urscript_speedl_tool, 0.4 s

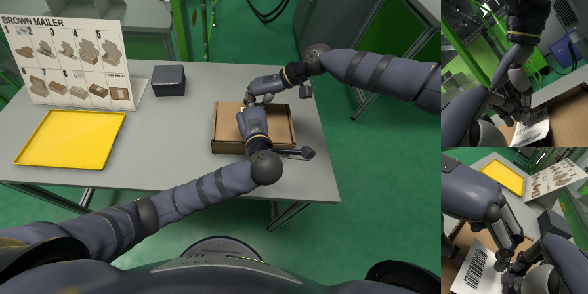R 108 479 431, -12 99 -6, -97 -11 22, 0, tips 15 49 121, 22 50 125, 7 50 125, -12 51 122, -28 53 110. L 101 467 376, 2 82 58, 10 57 -81, 34, tips 15 -22 124, 23 -70 126, 6 -71 125, -10 -40 66, -22 -39 60. Camera 1385, 0 85 53, 100 0 0

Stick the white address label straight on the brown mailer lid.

speedl(in_tool([-0.001, -0.002, 0.009, 0.00, 0.00, 0.00]), a=5) # right
rq_move(255) # right
set_thumb([0.000, 0.000, 0.000]) # right
set_index([0.000, 0.000, 0.000]) # right
set_middle([0.000, 0.000, 0.000]) # right
set_ring([0.000, 0.000, 0.000]) # right
set_little([0.000, 0.000, 0.000]) # right
speedl(in_tool([0.000, 0.000, 0.000, 0.00, 0.00, 0.00]), a=5) # left
rq_move(167) # left
set_thumb([0.000, 0.000, 0.000]) # left
set_index([0.000, 0.000, 0.000]) # left
set_middle([0.000, 0.000, 0.000]) # left
set_ring([0.000, 0.000, 0.000]) # left
set_little([0.000, 0.000, 0.000]) # left
